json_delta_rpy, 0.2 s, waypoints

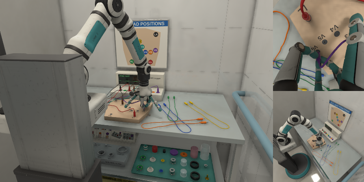R 487 -214 50, 0 1 -100, 100 -1 0, 13, tips 0 -14 130, 109 -35 132, 5 9 133, -11 15 138, -107 -34 135. Base. Camera -583 -429 570, 91 22 -35, 23 -97 -3

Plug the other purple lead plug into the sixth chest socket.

{"arm": {"position": {"x": -1.4, "y": -1.5, "z": -5.0}, "rotation": {"roll": 0.3, "pitch": 0.0, "yaw": 0.0}, "grip": 0.00, "thumb": {"thumb_x": 0.0, "thumb_y": 6.8, "thumb_z": -5.2}, "index": {"index_x": 0.0, "index_y": 0.1, "index_z": 0.1}, "middle": {"middle_x": -4.7, "middle_y": -10.0, "middle_z": -8.7}, "ring": {"ring_x": 0.2, "ring_y": -0.3, "ring_z": -0.2}, "little": {"little_x": -0.2, "little_y": 0.0, "little_z": 0.0}}, "base": {"forward": 0.0, "left": 0.3, "turn_left": 0.0}}
